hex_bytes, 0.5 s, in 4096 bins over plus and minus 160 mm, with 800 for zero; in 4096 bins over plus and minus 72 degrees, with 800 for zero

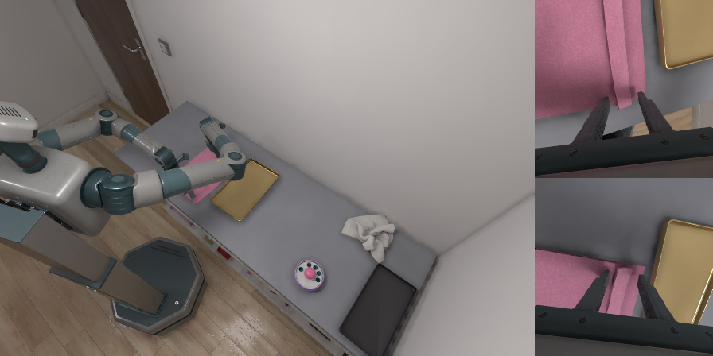R -246 1247 943, 23 96 -18, 76 -29 -58, 55. L -422 1247 751, 22 96 -18, 74 -29 -61, 56. Base. Camera 1283, -1 83 56, 100 1 0

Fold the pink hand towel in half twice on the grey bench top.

7F39498317D67FD8009947FA9328237C98007FF98D800800800
